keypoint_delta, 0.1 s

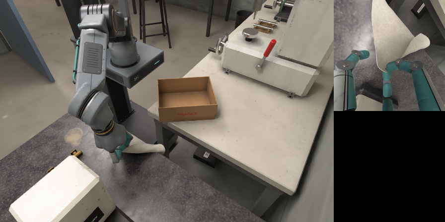R -170 608 381, 10 99 9, 91 -6 -40, 32, tips 0 -58 147, 7 -2 132, -6 -3 132. Camera 771, -2 73 68, 100 3 0

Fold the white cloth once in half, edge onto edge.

R508503499498500505502501491t500499500i486499491m514499491
